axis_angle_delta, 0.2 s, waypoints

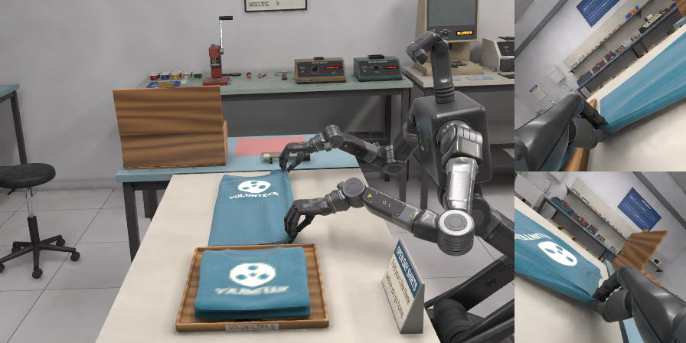R 566 -315 39, 50 0 -87, 87 0 50, 0, tips 16 37 125, 21 51 126, 5 53 126, -12 47 122, -27 49 109. L 565 301 36, 50 0 -87, -87 0 -50, 0, tips 15 -38 125, 22 -52 126, 5 -50 126, -13 -47 122, -28 -49 109. Base. Camera 613 2078 783, 3 -95 -30, -100 -1 -4

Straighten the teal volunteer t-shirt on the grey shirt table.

right position: -0.3 0.0 -0.3; rotation: 0.00 1.00 0.00 1.6; gripper: 0.0; thumb: 0.4 3.6 -1.8; index: -0.3 -2.1 -1.0; middle: 0.0 -1.2 -0.6; ring: 0.0 0.0 0.0; little: 0.0 0.0 0.0
left position: -0.3 0.0 -0.2; rotation: 0.02 1.00 0.04 1.5; gripper: 0.0; thumb: 0.5 -3.7 -1.9; index: -0.4 2.4 -1.1; middle: 0.0 1.0 -0.6; ring: 0.0 0.0 0.0; little: 0.0 0.0 0.0
base: 0.0 0.0 0.0
